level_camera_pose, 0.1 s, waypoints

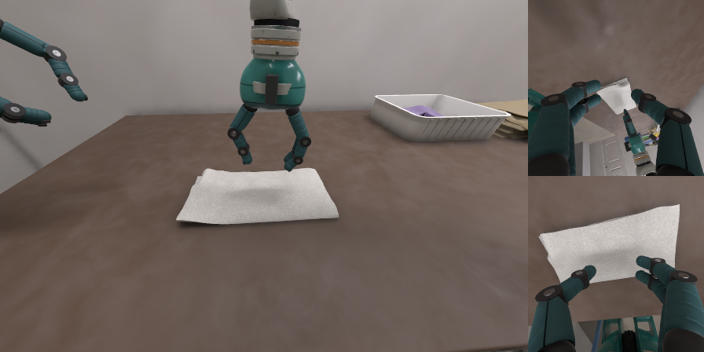R 8 165 264, -4 100 -2, 100 4 -7, 56, tips 0 -37 145, 12 36 147, -12 36 146. L -304 72 268, 43 90 11, 28 -25 93, 43, tips 0 30 145, 12 -29 147, -12 -29 147. Base. Head -4 38. Camera 253, 0 61 79, 100 0 0
R502541316496600498600504493056t500500500i500500500m500500500 L424518317543590511528475593043t500500500i500500500m500500500 B500500500 E500500

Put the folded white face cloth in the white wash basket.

R501542316498600498600502500058i500501500m500501500 L424518317541590512530474592043 E500499
